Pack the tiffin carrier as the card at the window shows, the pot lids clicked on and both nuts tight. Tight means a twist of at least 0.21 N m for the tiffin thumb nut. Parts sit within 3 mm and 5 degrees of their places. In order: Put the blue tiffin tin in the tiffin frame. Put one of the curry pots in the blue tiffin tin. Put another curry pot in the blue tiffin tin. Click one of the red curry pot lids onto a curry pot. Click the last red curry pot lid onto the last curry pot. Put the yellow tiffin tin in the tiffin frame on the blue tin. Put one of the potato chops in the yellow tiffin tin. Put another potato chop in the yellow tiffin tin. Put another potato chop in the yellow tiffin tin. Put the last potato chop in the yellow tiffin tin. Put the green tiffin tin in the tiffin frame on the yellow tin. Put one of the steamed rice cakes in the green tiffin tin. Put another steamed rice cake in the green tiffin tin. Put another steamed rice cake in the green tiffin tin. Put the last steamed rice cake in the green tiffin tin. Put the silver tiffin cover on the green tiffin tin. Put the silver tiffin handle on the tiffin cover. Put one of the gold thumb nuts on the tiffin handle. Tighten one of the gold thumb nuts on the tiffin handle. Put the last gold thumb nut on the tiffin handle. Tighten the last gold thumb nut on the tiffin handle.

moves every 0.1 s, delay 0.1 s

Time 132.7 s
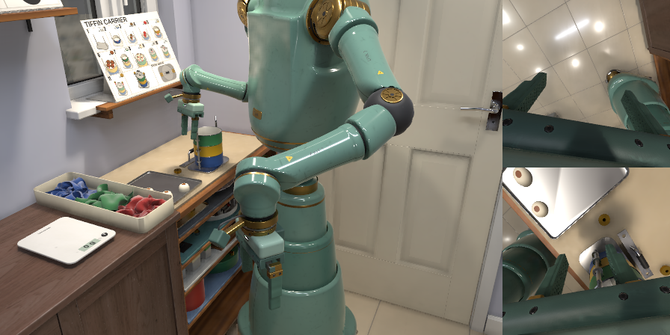C524 R433641631487599488433500574056e510603650 L500638417500600500459500591110e562564448

R460525453497485502500e460506484
R461526453497485502500e461503483
R462527453498486503500
R464528454498487503500
R468529458498489502500
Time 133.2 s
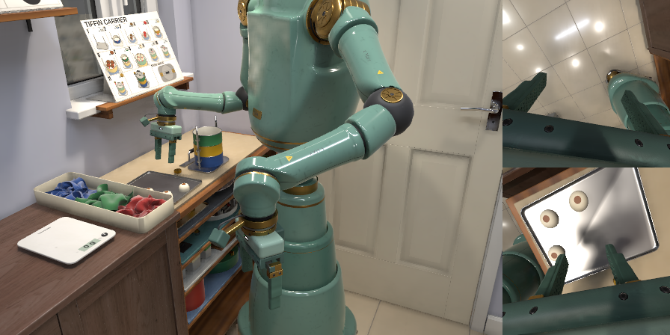C524 R416654608489598482418501557056e493605642 L500638417500600500459500591110e562564448

R475528467498491502500
R483525475498494502500
R490520486499497501500
R495514493
R498507498
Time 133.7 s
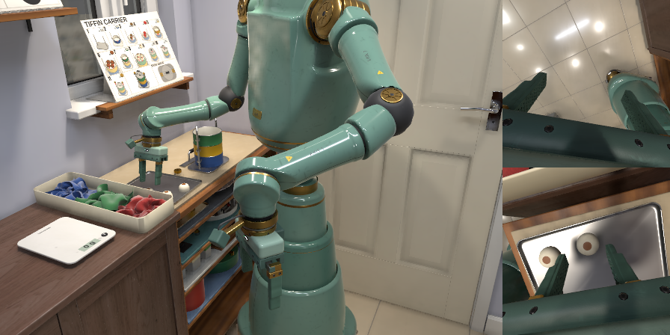C524 R406667594490597479411501546056e478602633 L500638417500600500459500591110e562564448

hold
hold
R500505500
R498510498
R497514497
